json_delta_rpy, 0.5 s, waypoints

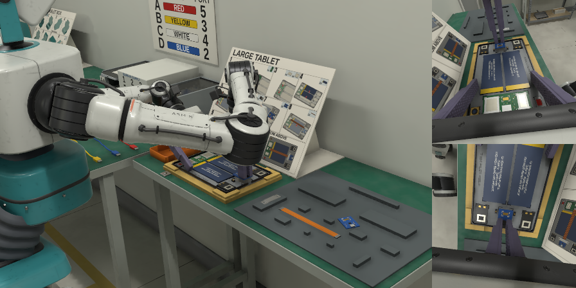R 495 -235 38, 0 0 -100, 99 -15 0, 8. L 517 -79 27, -13 -82 -56, -99 15 0, 120. Base. Camera -445 -1085 654, 65 65 -39, 69 -72 -7

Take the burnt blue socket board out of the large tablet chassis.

{"right": {"position": {"x": -15.6, "y": 46.9, "z": 29.6}, "rotation": {"roll": 0.0, "pitch": 0.1, "yaw": 0.0}, "grip": 0.06}, "left": {"position": {"x": -12.4, "y": -7.1, "z": 22.1}, "rotation": {"roll": 0.7, "pitch": 0.1, "yaw": 0.0}, "grip": 0.62}}
